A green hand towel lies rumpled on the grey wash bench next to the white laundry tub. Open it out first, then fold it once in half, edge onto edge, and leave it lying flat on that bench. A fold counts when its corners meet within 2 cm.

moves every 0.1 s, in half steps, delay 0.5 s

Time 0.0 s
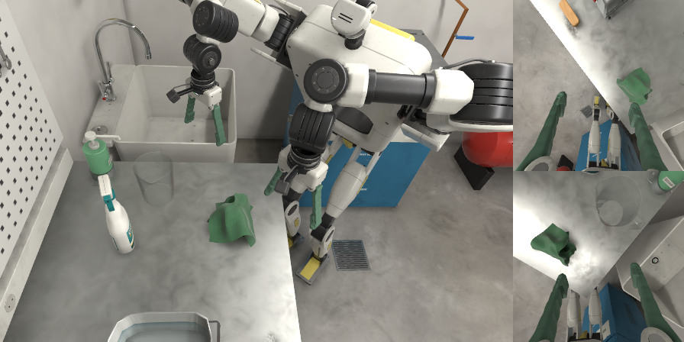C548 R479684453500600500426500567124e456599521 L538674378500600500426500567124e611587379

hold
R498500502498498502500 L498504504
R498502504498496502492e501492512 L493510512498504502492
R495502508494490506500e504482522 L484520523498508502500
R491502511489484509492e505478537 L475530534498510504492
R489504515487478509500e498486548 L466540546496512506500
R489504519483476511492 L462546555494516506492
R487504519481474511500 L457550561493518508500
R484506521481472511492 L457552561493518508492
R487506519479472508500 L457552559495518508500e457520513
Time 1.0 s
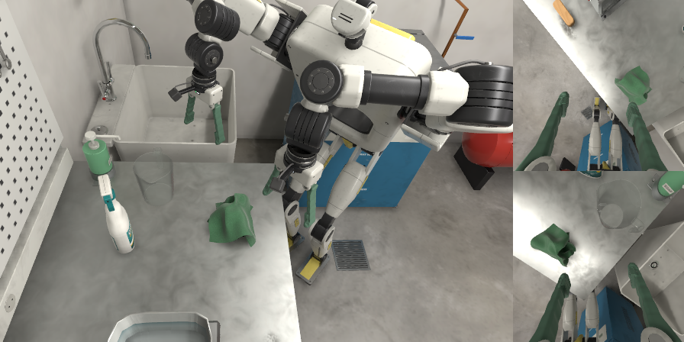C548 R478684455496600495421500561109e457595526 L535679383498600499429500570109e608589379

R489504519479472508492 L457552559495518508492e457520515
R489504519479474508500 L457552561495516510500e451540506
R487504519479474506491e478562585 L459552561495518510491e450550504
R487506519480472504500e479576589 L457552559497518510500e451540512
R487506519478472502494e489580593 L455552561497518508494
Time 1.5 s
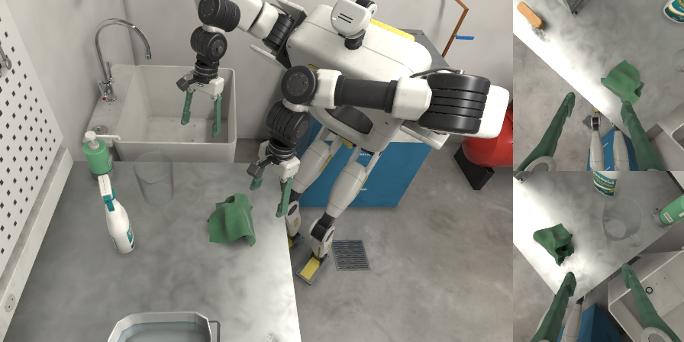C548 R474686460490596476408500539093e452600543 L524693399492599493442501581093e597595381

R491504519480476502500e495576588 L460548557497516508500
R493502517482478503500e502572574 L468542550497514508500
R493502512486482501500e508556559 L477530534498510506500
R496502506492490499500e505534540 L484520521500506504500
R498500502496496500500 L491512511500504504500
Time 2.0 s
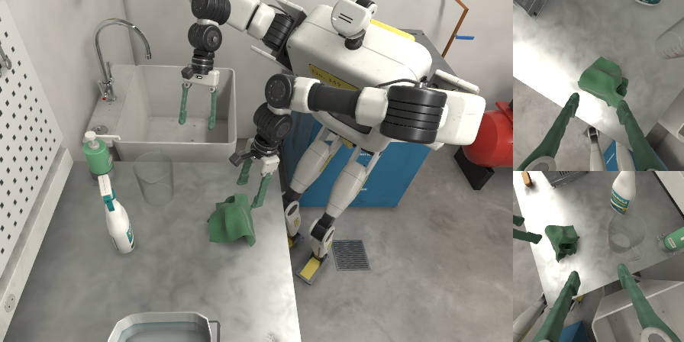C548 R471687465494589454401500514072e447616567 L512707416483598491456500590072e582605386

R500500500498498500497 L498504504500502502497
hold
hold
hold
hold
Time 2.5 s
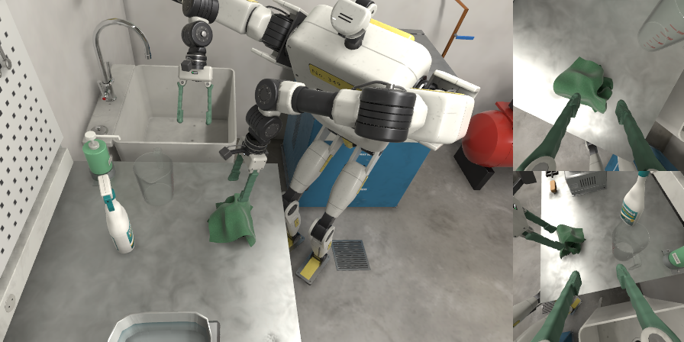C548 R469688468500583444400500500072e448629581 L505715425477597491464500593072e576610390

L498510498
L498520500
L496534502
L492546501
L492554501
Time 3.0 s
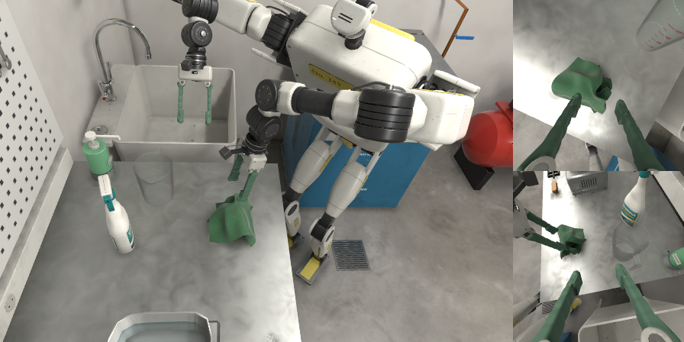C548 R469688468500583444400500500069e448629581 L506715425477597491464500593069e576610390

L492552499
L494538500e491542491
L496524500500500500460e495538490
L500514500500500500460
L500506500500500500460
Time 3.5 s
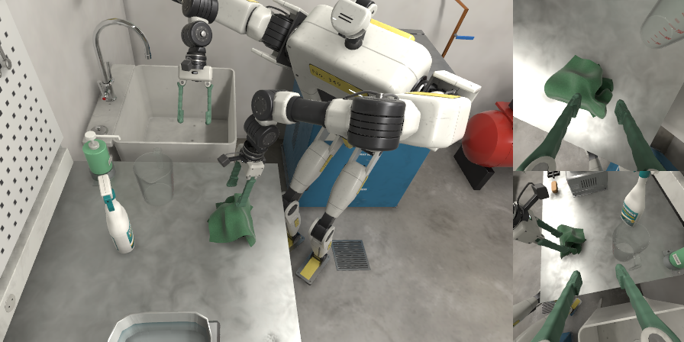C548 R469688468500583444400500500069e448629581 L504725425478597491464500593069e572617390

L500502500500500500460
L500502500500500500490
L500500500500500500490
L500500500500500500490
L500500500500500502490
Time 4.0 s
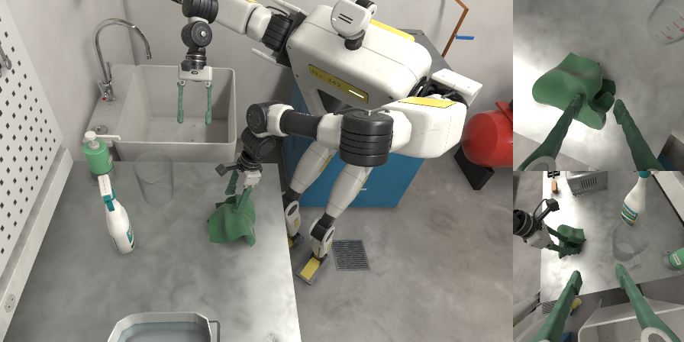C548 R469688468500583444400500500069e448629581 L503731425478597492464500593050e570624389

L500500500500500500490
L500500500500500500492
L500500500500500500492
L500500500500500500492
hold
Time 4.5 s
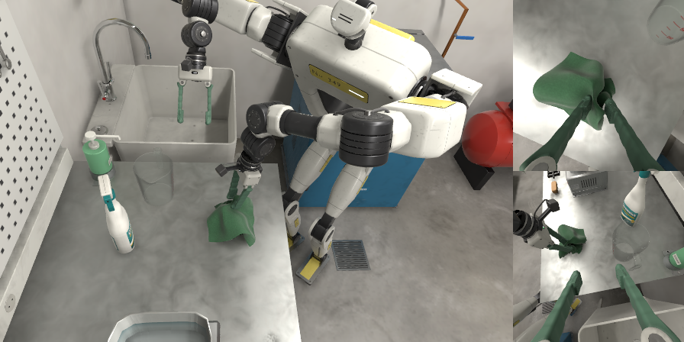C548 R469688468500583444400500500069e448629581 L503732425477597492464500593015e571625389

L500500500500500500495
hold
hold
hold
hold
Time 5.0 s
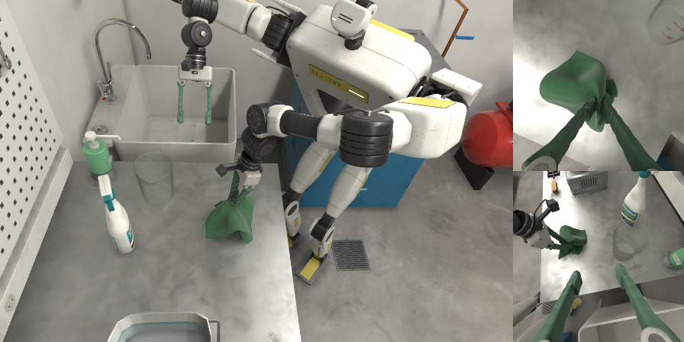C548 R469688468500583444400500500069e448629581 L503732425477597492464500593005e570625389

hold
hold
R500500498498498500500 L500488498500504502500
R502502494494494498500 L500472496498508502500
R503504490490490497500 L502450494498512502500
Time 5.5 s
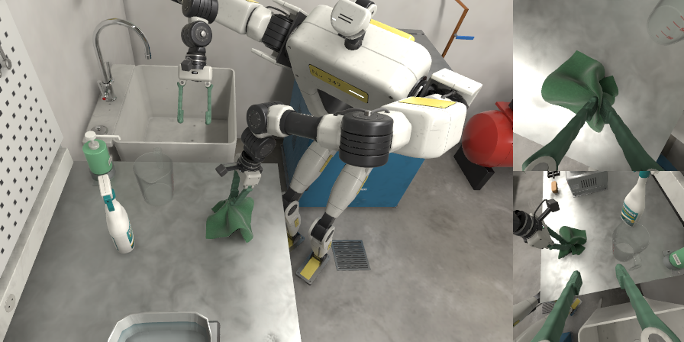C548 R469688468500583444400500500069e448629581 L503732425477597492464500593002e570625389

R503504486486486497497 L503430492500518504500e531450486
R505506480482482495500 L503414488500524504500e544438481
R508506479480480495500 L501402486500528506500e550440480
R506506478480480495500 L503400486500530506500e554444480
R505504480480480495500 L503404486500532506500e556448480
R505504480480480496500 L503410484500534506500e556456480
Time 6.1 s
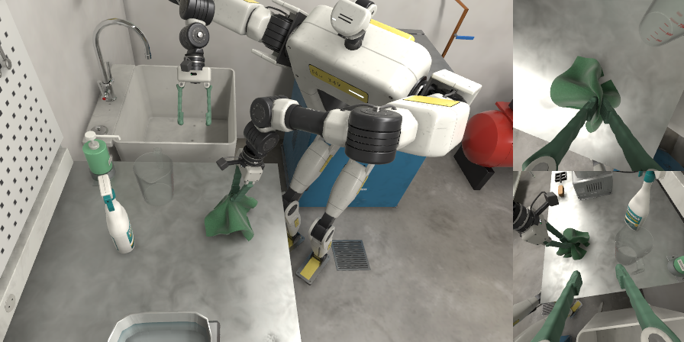C548 R470688466506579439400501493069e449633585 L504721424474596493473500596002e575617387

R503504482480482496497 L501414484502534506500e556462480
R503506482482484497500 L503418484501534508500e554468482
R503504482482484497496 L503418484501534508500e551472484
R505504484484484495500 L503420482502534506500e547474488
R505504484484484495500 L503420484504536506500e543476491
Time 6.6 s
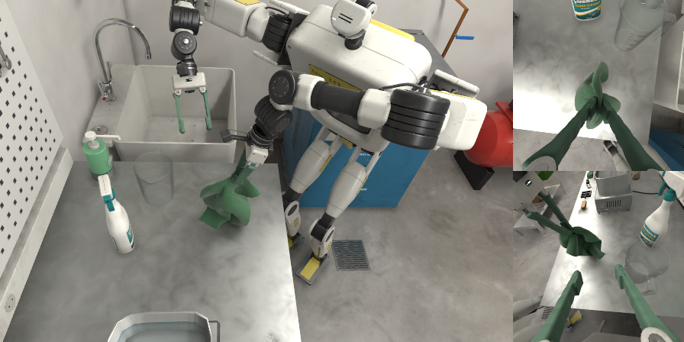C548 R472690460522566428404503473066e452640591 L504695420467594500502500600002e590602381

R505506484484482495500 L503418484503536508500e541478493
R505506484484484495500 L505422484503534508500e534478499
R505504484486486493500 L505430486504530506500
R503502488488488493497 L503440488504526504500
R501502492490492495500 L501456492502520502500e504498500
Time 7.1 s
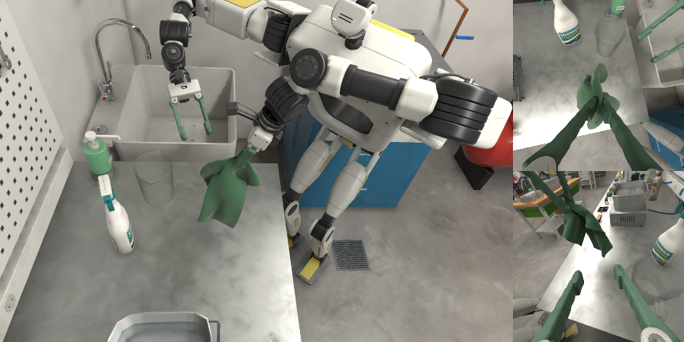C548 R473691455536553423409501458062e451644591 L505672415463592514535500594002e603594377

R502502496494494498500 L500474496502512502500e498506496
L500490498e498506496
L502496498500502500500
R500500500
hold
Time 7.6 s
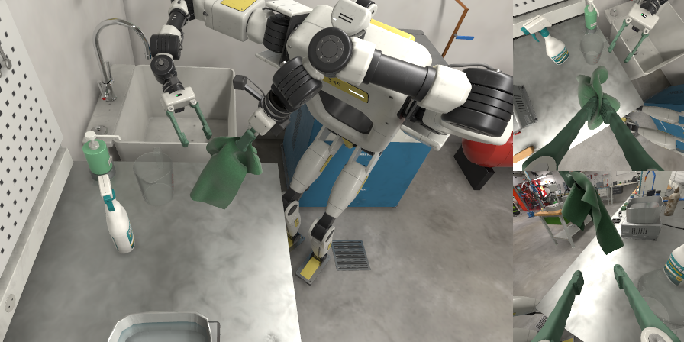C548 R474692452549542423415500447060e449645587 L506654412463589526558500581002e609590377

L498502500
hold
hold
hold
hold
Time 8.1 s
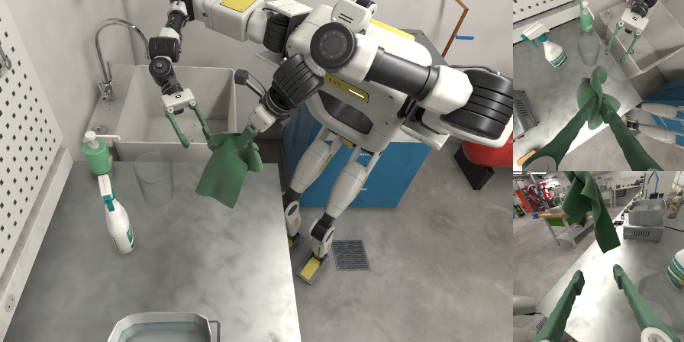C548 R474692452550541423416500445059e449645587 L507653412464589528560500580002e609591377

hold
hold
hold
hold
hold
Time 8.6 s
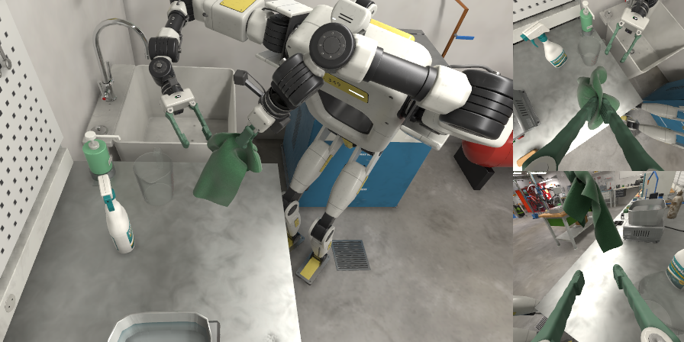C548 R474692452550541423416500446059e449645587 L507653411464589527560500580002e609591377

hold
hold
hold
hold
hold
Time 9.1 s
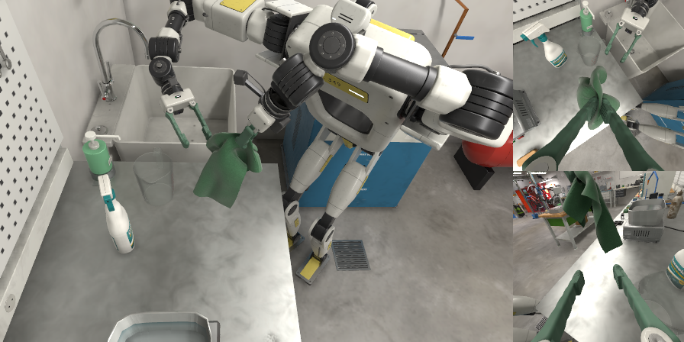C548 R474692452550541423416500446059e449645587 L507653411464589527560500580002e609591377

hold
hold
hold
hold
hold
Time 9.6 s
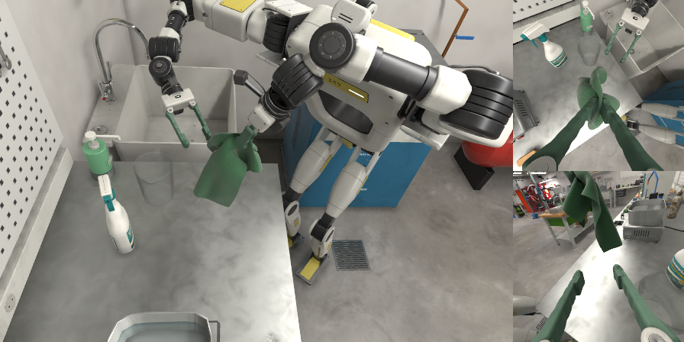C548 R474692452550541423416500446059e449645587 L507653411464589527560500580002e609591377

hold
hold
hold
hold
hold
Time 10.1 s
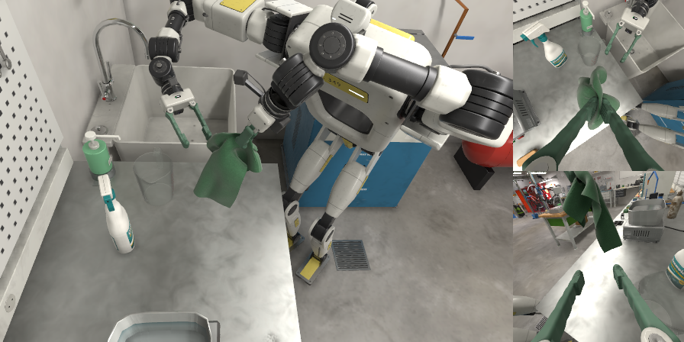C548 R474692452550541423416500446059e449645587 L507653411464589527560500580002e609591377

hold
hold
hold
hold
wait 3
R502500494498502498500 L500500502500496500500
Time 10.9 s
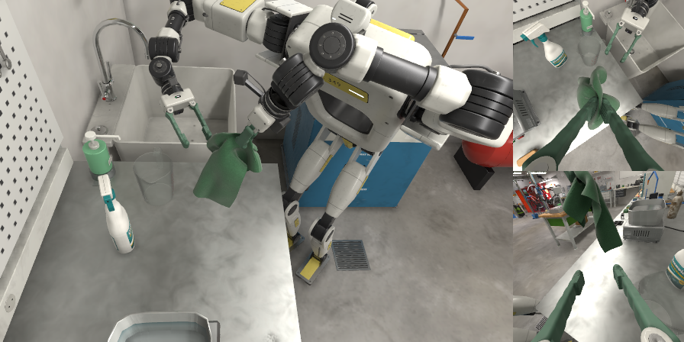C548 R474692452550541423416500446059e449645587 L507653411464589527560500580002e609591377

R505502488496506498500 L500500504500492500500
R509508481492510495500 L500500506500486500500
R514510473488516495500 L499500508500478500500
R517510465486520493500 L499500510500472500500
R519510459484522493500 L499500510500468500500
R519512457483522493500 L499498512500466500500
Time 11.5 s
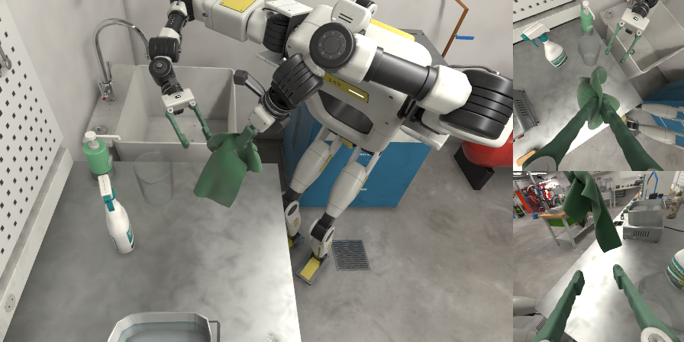C548 R474692451549540422416500447059e449646587 L506653412463589527558500581002e609591377

R519514457483524493500 L499500512500466500500
R519512459480524495500 L497500512500466500500e495484516
R519512459480524495500 L497500510500466500500
R519512459482524495500e484542441 L499500512500466500500
R519514459482524497500 L499500512500466500500
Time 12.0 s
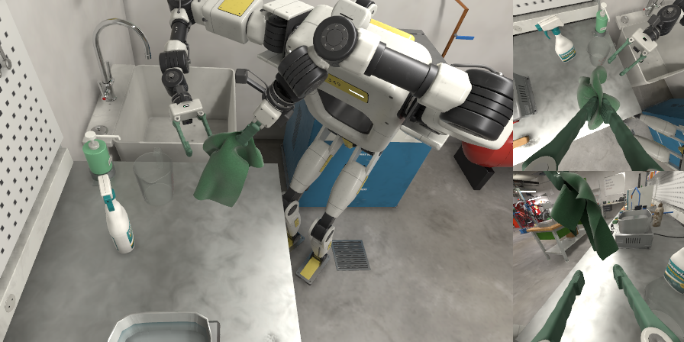C548 R479695442537528411408500461059e448651583 L506653414458589517537500593002e609590377

R517512463482522499500 L499500508500468500500
R514510471486518499500 L499500508500474500500
R509506481490512499500 L499500508498482500500
R505504488494508500500 L500500504498490500500
R502502496496504500500 L502500500500494500500
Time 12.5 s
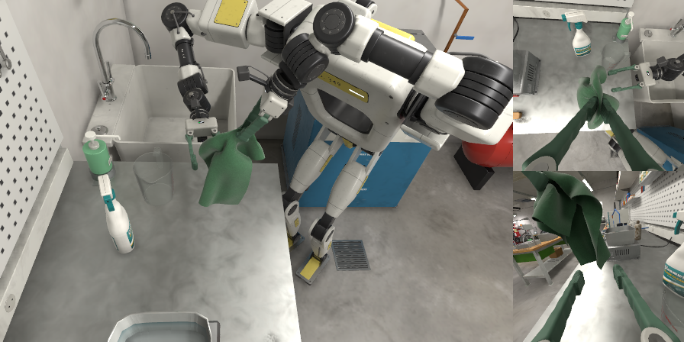C548 R484698430518510402402500482059e444662569 L506653417454589502505500600002e606586382

R502500498 L502500500
L500500500
hold
hold
hold
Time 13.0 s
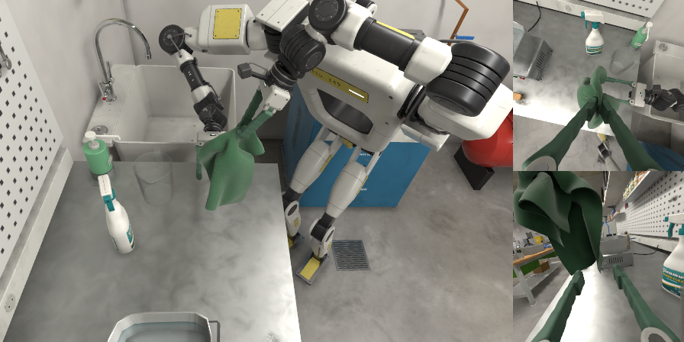C548 R487700424505500400400500495059e444673560 L506653419455589493486500599002e603585386

hold
hold
hold
hold
hold
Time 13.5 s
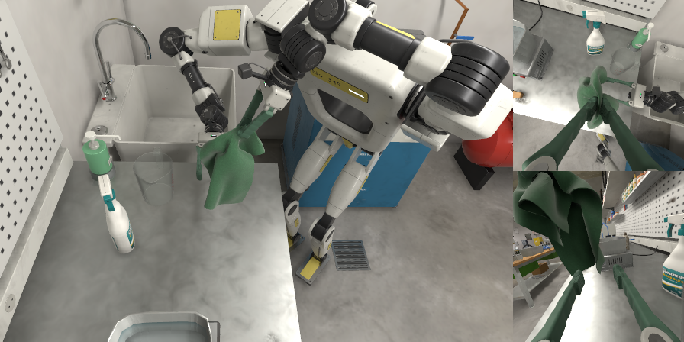C548 R487701424505500400400500495059e444673560 L506653419455589493486500599002e603585386

hold
hold
hold
hold
hold
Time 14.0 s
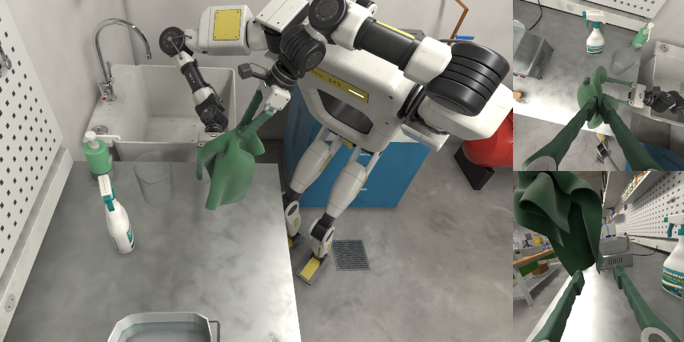C548 R487701424505500400400500495059e444673560 L506653419455589493486500599002e603585386

hold
hold
hold
hold
hold
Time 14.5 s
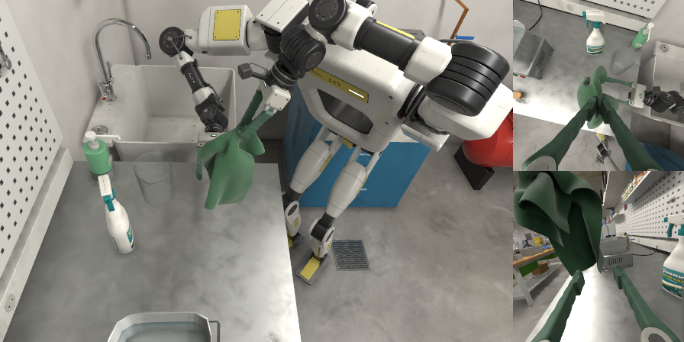C548 R487701424505500400400500495059e444673560 L506653419455589493486500599002e603585386

hold
R500500494
R499498486498500500500
R500498476494500500500
R501500466492500499500
R501500456490500499500
R500498452490500499500e502520446
R501500454492500499500
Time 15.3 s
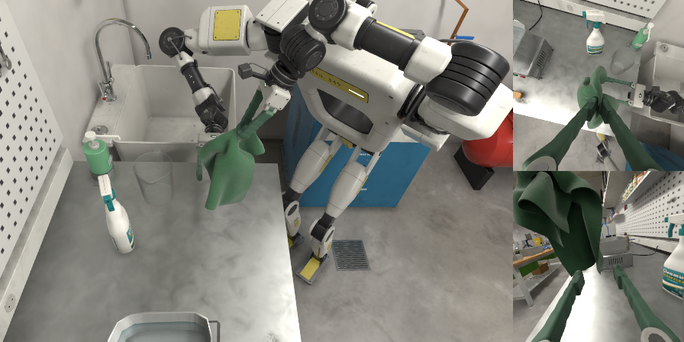C548 R487700423505499400400500495059e444673559 L506653419455589493486500599002e603585386

R501498462492500499500
R500500474
R501500484498502500460
R501498490498502500460
R499498492498500500460
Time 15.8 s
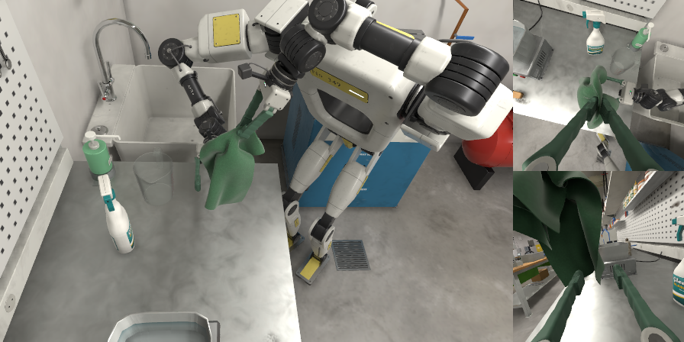C548 R487700411506491401400500494059e445679546 L506653419455589493486500599002e603585386

hold
R500500498500500500460
R502500500500500500462
hold
R500500500
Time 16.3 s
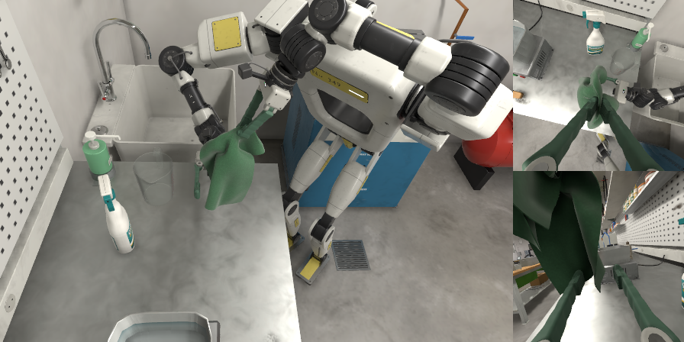C548 R487700406505488401400500495051e446682542 L506653419455589493486500599002e603585386

hold
hold
hold
hold
hold
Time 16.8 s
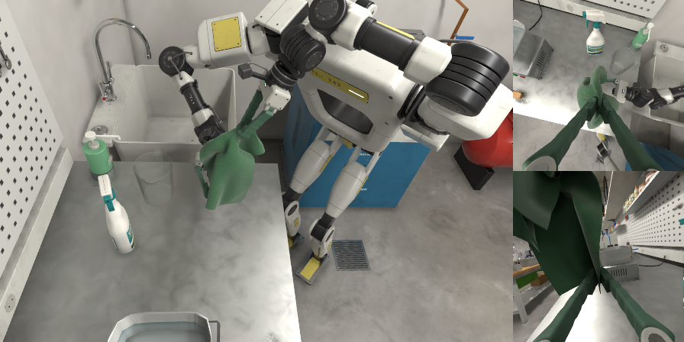C548 R487700406505487401400500495002e446682541 L506653419455589493486500599002e603585386

hold
R496492504504502500500 L507506492
R493480508508504501500 L513512481500502502500
R489462513512506501500 L527522466500502506500
R483448517518508501500e482436531 L538532451499504510500e556526444
R478432520522508500500e479412537 L549542439499504510500e573536435
R474426524524510500500e481400541 L553544434499504510500e581548432
R476432524524510500500e487402535 L547544439499504510500e577552440
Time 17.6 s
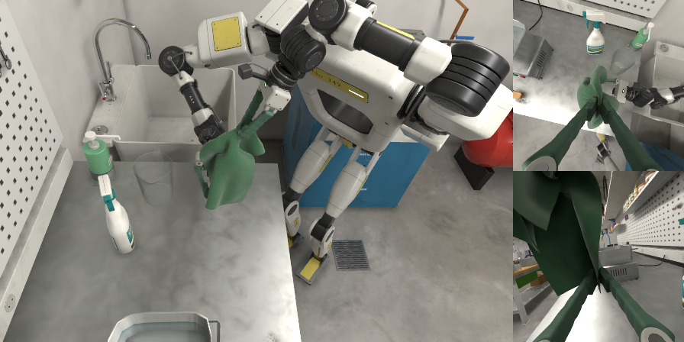C548 R486699406504489401400500496002e445680543 L507654418455589493486500599002e605586384

R480438521522510498500e494406528 L538538447499504510500e568546455
R483444517520510498500e497408518 L531536456499504508500
R489446511518508499500e502406500 L518532469499502508500
R493448508518508497500e503396488 L505532480499502508500
R496450506520510498500e510394475 L497534486499504508500
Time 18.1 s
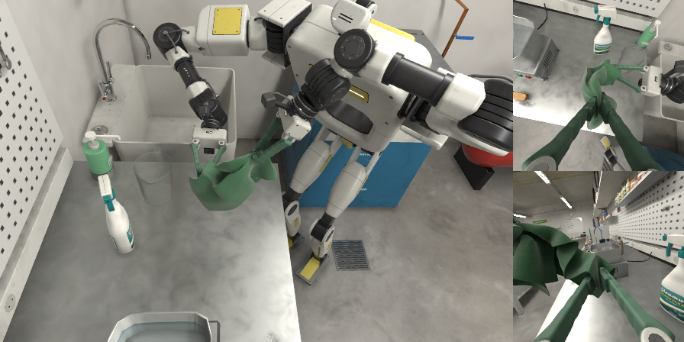C548 R481682412496507400400500504002e440657552 L518664403446584495490500599002e624597367

R500448500520510498500e519384463 L486534495499504510500
R506446494520510498500 L475534506499502510500
R506444494522512496500 L471536512499502508500
R509432493524514496500 L461538517499504510500
R515422489527514494500e553392438 L450548524499506514510
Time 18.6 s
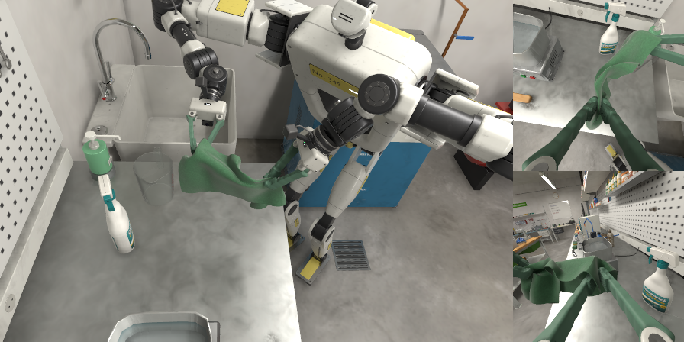C548 R478666416488524404401500512002e441632553 L524674394439579496493500600002e634607360

R515422487527516494500e545422437 L452548524499504514500
R513436491520514496500e536450445 L462538521499504510531
R510460497514510497500e521474459 L477522514501504508500
R504478498e510490475 L491504509500502506533
R502492498502502498500e503500488 L506500506500500504500
